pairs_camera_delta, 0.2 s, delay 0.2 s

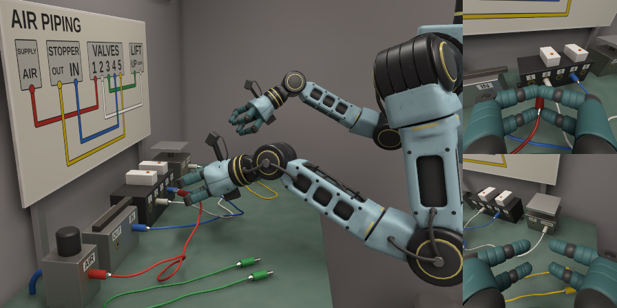R 3 -69 1175, -80 60 -3, -23 -25 94, 22, tips 19 -19 109, 19 19 109, -19 19 109, -19 -19 109. L -102 74 862, -83 28 48, 43 -23 87, 0, tips 19 4 110, 19 -6 110, -19 -10 110, -19 9 110. Base. Camera 380, 0 -97 -25

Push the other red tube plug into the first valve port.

R: position x=+0 y=+0 z=+0 grip=-1 thumb thumb_x=+0 thumb_y=+0 thumb_z=+0 index index_x=+0 index_y=+0 index_z=+0 middle middle_x=+0 middle_y=+0 middle_z=+0 ring ring_x=+0 ring_y=-1 ring_z=+0 | L: position x=-23 y=+31 z=+12 rotation rx=-0.6 ry=-14.8 rz=-5.0 thumb thumb_x=+0 thumb_y=-9 thumb_z=-8 index index_x=+0 index_y=+14 index_z=-12 middle middle_x=+0 middle_y=+14 middle_z=-11 ring ring_x=+0 ring_y=-13 ring_z=-10 | base forward=+0 left=+0 turn_left=+0.0
